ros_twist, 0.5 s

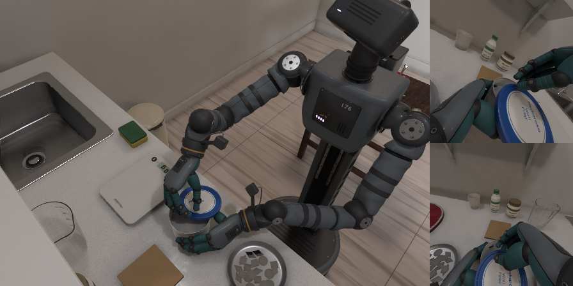R 581 -104 125, 10 46 -88, 99 -16 4, 10, tips 15 33 125, 21 59 126, 4 58 125, -12 67 122, -28 73 111. L 578 -108 41, 25 -89 -38, -96 -27 0, 96, tips 15 8 123, 21 -106 123, 4 -102 126, -13 -100 122, -28 -99 105. Camera 825 220 822, -47 -47 -74, -70 71 0

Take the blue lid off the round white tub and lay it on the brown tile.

right_twist: {linear: {x: -0.034, y: -0.006, z: 0.009}, angular: {x: -0.11, y: -0.12, z: 0.21}}
right_gripper: {position: 0.074}
right_thumb: {thumb_x: 0.000, thumb_y: -0.055, thumb_z: 0.001}
right_index: {index_x: 0.000, index_y: 0.049, index_z: -0.002}
right_middle: {middle_x: 0.000, middle_y: 0.061, middle_z: 0.000}
right_ring: {ring_x: 0.000, ring_y: 0.054, ring_z: 0.001}
right_little: {little_x: -0.001, little_y: 0.047, little_z: -0.002}
left_twist: {linear: {x: 0.000, y: 0.000, z: 0.000}, angular: {x: 0.00, y: 0.00, z: 0.00}}
left_gripper: {position: 0.082}
left_thumb: {thumb_x: 0.000, thumb_y: 0.000, thumb_z: 0.000}
left_index: {index_x: 0.000, index_y: 0.000, index_z: 0.000}
left_middle: {middle_x: 0.000, middle_y: 0.000, middle_z: 0.000}
left_ring: {ring_x: 0.000, ring_y: 0.000, ring_z: 0.000}
left_little: {little_x: 0.000, little_y: 0.000, little_z: 0.000}
